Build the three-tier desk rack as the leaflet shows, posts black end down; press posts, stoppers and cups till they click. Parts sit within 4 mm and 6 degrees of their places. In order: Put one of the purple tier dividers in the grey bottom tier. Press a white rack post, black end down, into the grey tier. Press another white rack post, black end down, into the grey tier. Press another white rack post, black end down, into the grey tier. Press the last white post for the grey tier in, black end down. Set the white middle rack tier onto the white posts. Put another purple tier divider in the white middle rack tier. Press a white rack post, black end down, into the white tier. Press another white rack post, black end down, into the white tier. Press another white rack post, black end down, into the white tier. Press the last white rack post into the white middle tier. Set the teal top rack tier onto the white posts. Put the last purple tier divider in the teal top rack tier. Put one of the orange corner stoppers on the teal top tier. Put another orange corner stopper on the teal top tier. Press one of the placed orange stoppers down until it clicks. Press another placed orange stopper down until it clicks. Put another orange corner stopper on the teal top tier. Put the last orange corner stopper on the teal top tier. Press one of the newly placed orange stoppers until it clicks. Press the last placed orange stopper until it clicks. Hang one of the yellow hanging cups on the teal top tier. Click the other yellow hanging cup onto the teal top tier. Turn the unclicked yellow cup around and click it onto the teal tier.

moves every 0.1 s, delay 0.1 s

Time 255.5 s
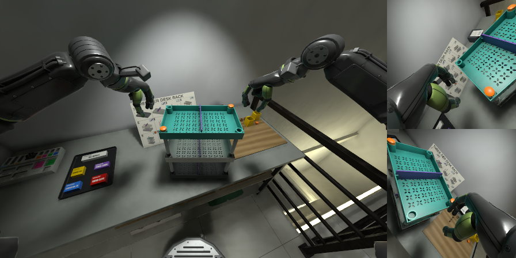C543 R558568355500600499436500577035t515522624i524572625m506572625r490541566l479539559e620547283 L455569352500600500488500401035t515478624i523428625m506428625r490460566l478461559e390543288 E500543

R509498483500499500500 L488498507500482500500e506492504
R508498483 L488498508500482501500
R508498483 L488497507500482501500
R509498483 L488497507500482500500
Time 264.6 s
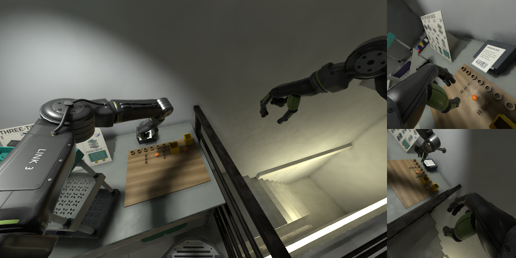C544 R566566338500600500435500576035t515522624i524572625m506572625r490541566l479539559e628549268 L443628369500600500600500501035t515478624i523428625m506428625r490460566l478461559e426553311 E500543

L499548500
L499548499
L499541499
L499529498
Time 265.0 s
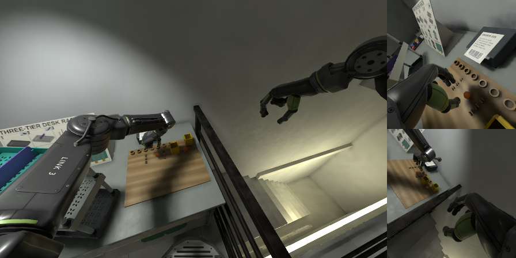C544 R566566338500600500435500576035t515522624i524572625m506572625r490541566l479539559e627549268 L443648369500600500600500501035t515478624i523428625m506428625r490460566l478461559e432567311 E500543

L499518497
L499508498
hold
hold
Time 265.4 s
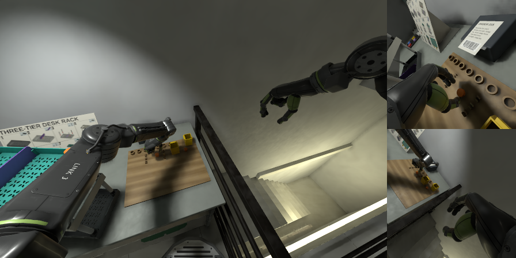C544 R566566338500600500435500576035t515522624i524572625m506572625r490541566l479539559e627549268 L443655369500600500600500501035t515478624i523428625m506428625r490460566l478461559e434571310 E500543

hold
L498501498
L499505498
L499509498
L499511499
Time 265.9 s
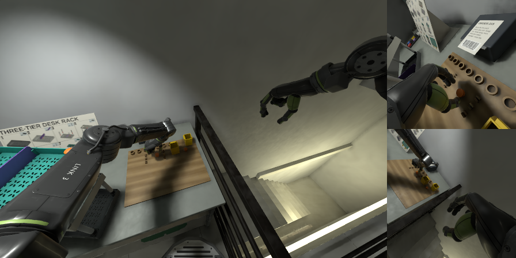C544 R566566338500600500435500576035t515522624i524572625m506572625r490541566l479539559e627549268 L443657369500600500600500501035t515478624i523428625m506428625r490460566l478461559e435573310 E500543

L499513499
L500513498
L499509497
L499505497
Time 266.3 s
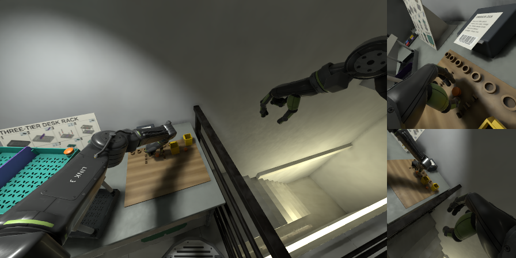C544 R566566338500600500435500576035t515522624i524572625m506572625r490541566l479539559e627549268 L443663369500600500600500501035t515478624i523428625m506428625r490460566l478461559e438577309 E500543

hold
L499500498
hold
hold
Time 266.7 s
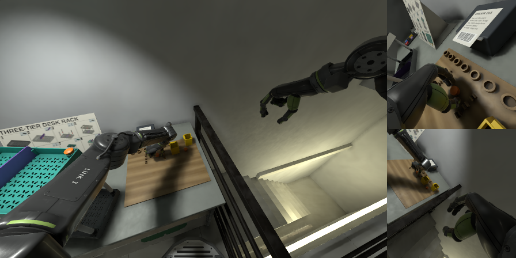C544 R566566338500600500435500576035t515522624i524572625m506572625r490541566l479539559e627549268 L443664369500600500600500501035t515478624i523428625m506428625r490460566l478461559e438578309 E500543

hold
hold
hold
L498499497
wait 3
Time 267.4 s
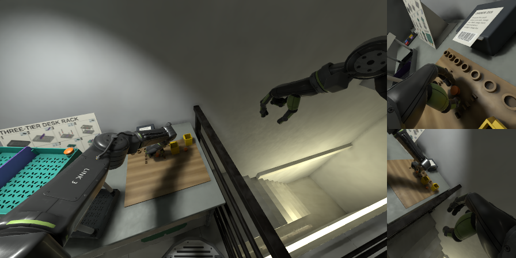C544 R566566338500600500435500576035t515522624i524572625m506572625r490541566l479539559e627549268 L443664369500600500600500501035t515478624i523428625m506428625r490460566l478461559e438577309 E500543

L500499499
hold
hold
L499499498
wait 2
L499499498t500490501i500510501m500511500
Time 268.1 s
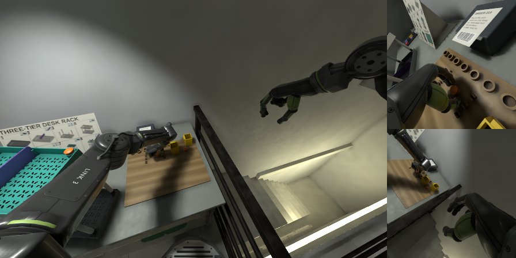C544 R566566338500600500435500576035t515522624i524572625m506572625r490541566l479539559e627549268 L443664369500600500600500501035t515478624i523428625m506428625r490460566l478461559e438578309 E500543

Lt500493499i500502500m500504499
Lt500497500i500502500m500504500
Lt500497499i500503499m500502499
Lt501485496i499510498m500509497r500500498l500500499
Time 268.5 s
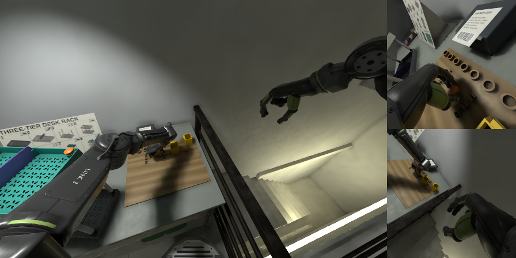C544 R566566338500600500435500576035t515522624i524572625m506572625r490541566l479539559e627549268 L443664369500600500600500501024t515472624i523432625m506433625r490460566l478461559e438578309 E500543

Lt500497500i500503500m500504500r500500501l501500500
Lt500499500m501500500
Lt501488496i499506498m500505498r500500499l500500499
Lt502480493i499510497m500508496r500500497l500500497
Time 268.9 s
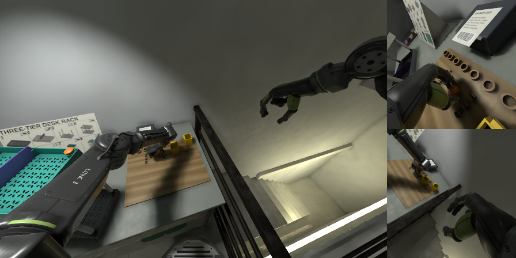C544 R566566338500600500435500576035t515522624i524572625m506572625r490541566l479539559e627549268 L443664369500600500600500501019t515470624i524435625m506437625r490460566l479461559e438578309 E500543

Lt502482494i499509497
L499497498i499510497m499508497r500500497l501499498
L499493499r500500497l501499498e507495502
L499484499l501499498e501489503
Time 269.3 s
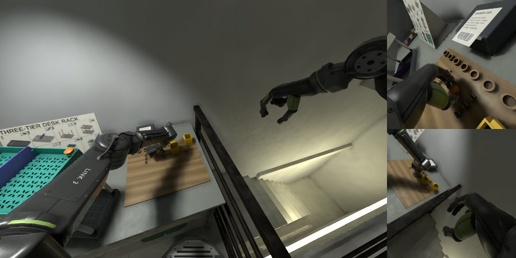C544 R566566338500600500435500576035t515522624i524572625m506572625r490541566l479539559e627549268 L443664369500600500600500501016t515468623i524436625m506438624r490460562l479460556e438576309 E500543

L500473499r500500497l500500498e495483504
L499464499t502484495i498509498m500507498l500500498
L499456499t502485495m500506498r500499497l500500498
L499452499
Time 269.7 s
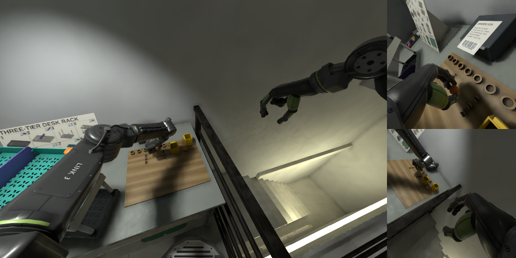C544 R566566338500600500435500576035t515522624i524572625m506572625r490541566l479539559e627549268 L443651370500600501600500501016t515468623i524436625m505438624r490460559l479459553e432566311 E500543

L499451498t502482494i499510496m500508497l500499498
L499450498t502480493i499512496m500509496r499499498e495470501
L499450498
L498451498t502483495i498510497m500507497r499499499
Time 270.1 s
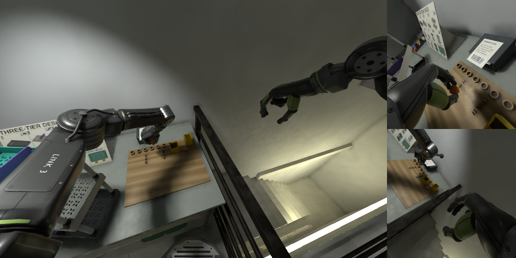C544 R566567338500600500435500576035t515522624i524572625m506572625r490541566l479539559e628549268 L443630370500600501600500501015t515468623i524437625m505438624r490459557l478459551e426552311 E500543

R499500499500501500500 L497454498500501499500t503481494m500508497r500498499
R498499500500502500500 L496458497500504500500i498511497
R498499501500504500500 L496465494499508500500t502484495i498509497m500506498e493477494
R498499503500507500500 L496473492499513500500t501489497i499508498m501505499
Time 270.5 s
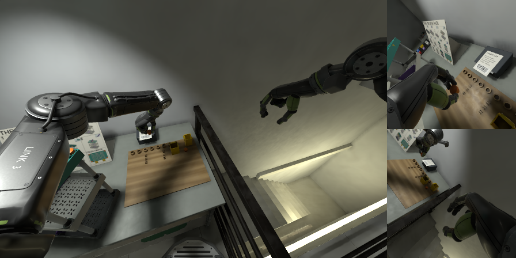C544 R566567339500600499437500577035t515522624i524572625m506572625r490541566l479539559e627549268 L443611369500600501600500497015t515468624i524436625m505438624r490457556l478458551e421542308 E500543

R498499504500509500500 L496479491500516500500t501490497m501504499
R497498505500510500500 L496481491500518500500i499507498
R497499505500510499500 L495482491500518500500t501490497
R498499506500510499500 L496482491500518499500t501489497
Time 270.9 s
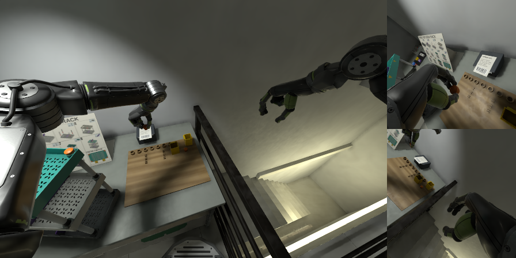C544 R566566341499600499448500585035t515522624i524572625m506572625r490541566l479539559e626548270 L441601366500600500596500472016t515469624i524436625m507438625r490457556l478458551e412535303 E500543

R499499506501510500500 L496483491500519499500t501491498i499506498m500504498
R499499505501509500500 L496483491500519500500
R498499504500509500500 L496483491500518500500
R498499505500510500500 L496483490500518500500m500503499e486491487
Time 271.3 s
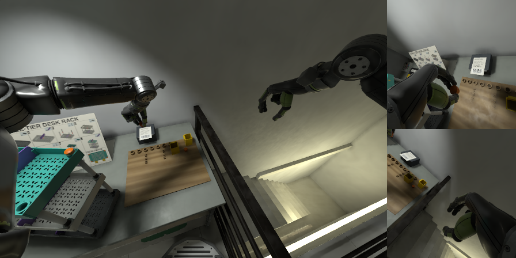C544 R566567344500600500461500592035t515522624i524572625m506572625r490541566l479539559e625548272 L440594362500600500584500446017t515469624i524437625m507438625r490457556l478458551e403531296 E500543

R498499506500510500500 L496483490500518500500e486491486
R497499505500510500500 L496483491500518500500e485494486
R497499505500510499500 L496483491500519499500e485497486
R498499505500510499500 L496483491500519499500
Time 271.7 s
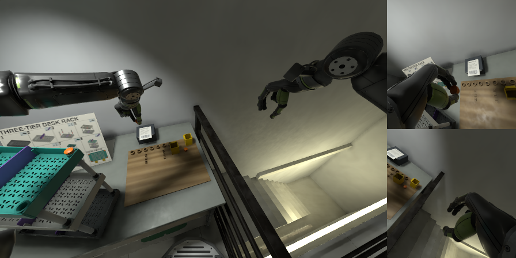C544 R566566347499600499475500597035t515522624i524572625m506572625r490541566l479539559e624547275 L439587359500600500566500425017t515469624i524437625m507438625r490457556l478458551e395528288 E500543

R498498505500509500500 L496483491500518500500
R498498505501509500500 L496484491500518500500
R498500505500510500500 L496487490500519500500
R498500505500510500500 L495490490500519499500
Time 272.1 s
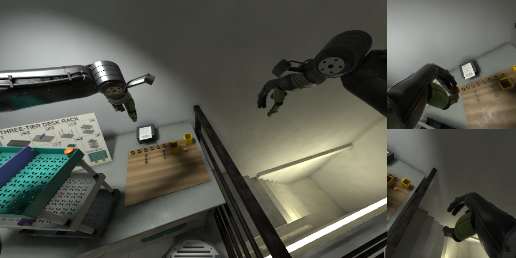C544 R565566350499600500490500599035t515522624i524572625m506572625r490541566l479539559e622546278 L438580356500600500543500410017t515469624i524437625m507438625r490457556l478458551e388528281 E500543

R498499505500510500500 L495491491500518499500
R498499505500510499500 L496492491500518500500
R498499506500510499500 L496493491500518500500e491503489
R498499506500509500500 L496493491500518500500e492502489
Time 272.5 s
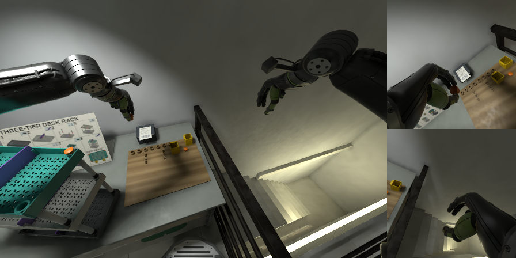C544 R565566353499600499505501600035t515522624i524572625m506572625r490541566l479539559e619545282 L437576352500600500516500401017t515469624i524437625m507438625r490457556l478458551e382531274 E500543

R498499505500510500500 L497492491500519499500
R498499505501510500500 L497492491500519499500
R499499505501510500500 L495492492500518500500
R499499505500510500500e493496508 L495492492500518500500t502490498i499505499
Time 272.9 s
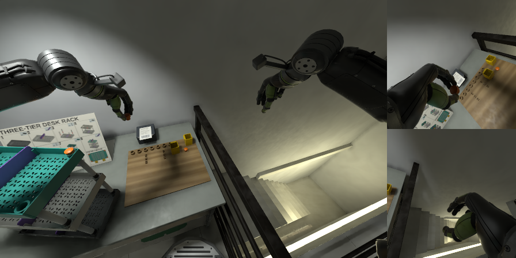C544 R565566356499600500520500598035t515522624i524572625m506572625r490541566l479539559e616544285 L436573349501600500487500401017t515469624i524437625m507438625r490457556l478458551e378533268 E500543

R498500505500509500500e491494509 L495492491500519500500
R498500505500509499500 L495493491500519500500
R498500504500510499500 L495493491500518499500t502492497
R498499504500510500500 L496493491500518499500t501493498m499502499
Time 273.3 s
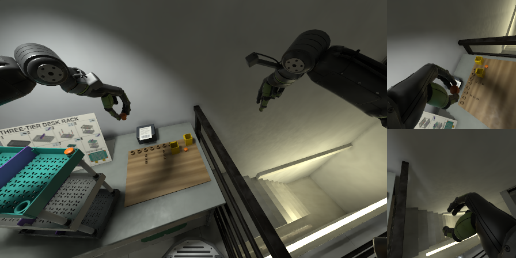C544 R565567359499600500534501594035t515522624i524572625m506572625r490541566l479539559e613542289 L434570346500600500460500408017t516469625i524436625m507438625r490457556l478458551e375536265 E500543

R499499504500509500500 L496493492500518500500t501494498i499505498
R499499504500508500500 L497494493500515500500t500493498r500500501
R498499502500505500500 L498495495500510500500t500492498i499506498m500503499
R499499501500503500500 L498497497500505500500t501489497
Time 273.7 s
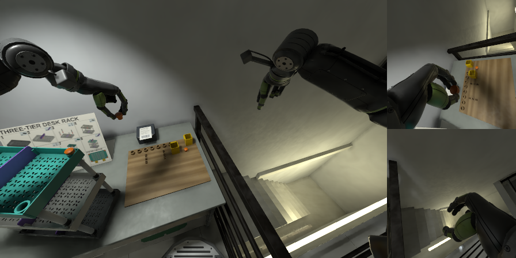C544 R565567362499600499546501589035t515522624i524572625m506572625r490541566l479539559e610541291 L433567343501600500440500420017t516469624i524436625m506438625r490457556l478458551e375537264 E500543

R499499499 L499498498500502500500t501488497i499507499m500504499r500500499
Li499507498
hold
Lt501490497
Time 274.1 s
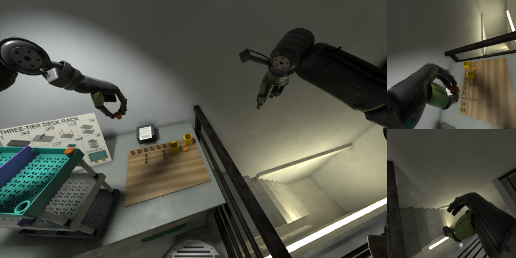C544 R565567362499600499547501588035t515522624i524572625m506572625r490541566l479539559e610541292 L433567343501600500437500422016t516469624i524436625m506438625r490457556l478458551e375537264 E500543

Lt501491497i498506498m500503498
L498500499m500503499
L498501499t501491498
Lt501490497
